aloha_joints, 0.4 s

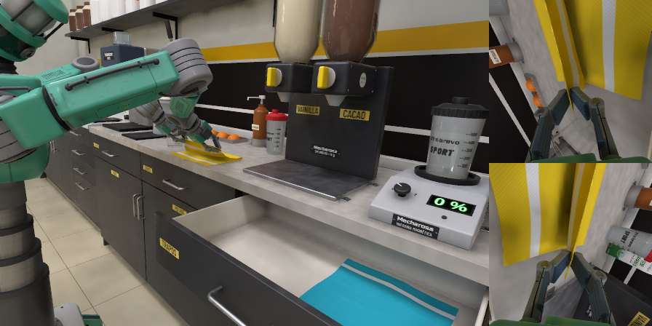R joints 114 17 60 97 -124 -56 4, 656 -71 959, 75 6 -65, 65 5 76, 3. L joints 116 26 59 106 -126 -63 9, 637 156 960, 75 6 -66, -66 -5 -75, 3. Torso joints 245. Base. Camera 21 -980 1188, 63 74 -25, 77 -64 4
[2.019, 0.459, 1.028, 1.848, -2.200, -1.100, 0.150, 0.02, 1.989, 0.295, 1.049, 1.698, -2.164, -0.981, 0.062, 0.02, 0.245, 0.000, 0.000, 0.000]

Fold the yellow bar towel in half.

[2.019, 0.460, 1.025, 1.880, -2.194, -1.117, 0.178, 0.00, 1.992, 0.303, 1.046, 1.735, -2.161, -0.995, 0.079, 0.00, 0.245, 0.000, 0.000, 0.000]
